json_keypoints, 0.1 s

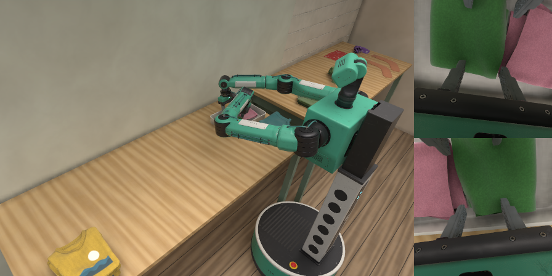R 736 -17 851, -21 -8 -97, 4 100 -9, 58. L 638 -13 854, 20 -9 -98, -4 -100 9, 58. Base. Camera -311 1304 1946, 53 -58 -62, -70 -71 6
{"right": {"points": [761.5, -7.8, 968.3, 734.7, -55.8, 854.7, 737.9, 22.0, 847.9]}, "left": {"points": [614.4, -2.0, 971.2, 636.7, -52.0, 857.5, 640.0, 25.6, 850.8]}, "base": [0.0, 0.0, 0.000]}

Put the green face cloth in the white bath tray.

{"right": {"points": [761.3, -14.8, 971.4, 734.2, -63.5, 857.9, 737.5, 15.5, 851.1]}, "left": {"points": [614.5, -9.0, 972.1, 637.1, -59.6, 858.5, 640.5, 19.2, 851.7]}}
